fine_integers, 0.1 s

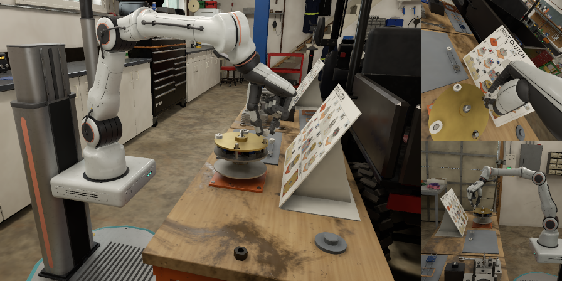R 663 -101 162, 0 1 -100, 83 56 0, 6, tips 22 47 176, 22 85 178, 10 63 89, -14 60 80, -31 59 73. Base. Camera 718 -954 419, -23 91 -33, 97 25 1
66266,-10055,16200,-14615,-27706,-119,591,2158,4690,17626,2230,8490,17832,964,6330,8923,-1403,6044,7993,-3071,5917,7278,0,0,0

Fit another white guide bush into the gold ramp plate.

66297,-9980,15698,-14632,-27746,-48,0,2242,5710,17355,2364,7530,17561,958,6329,8907,-1424,6083,7948,-3010,5913,7278,0,0,-2
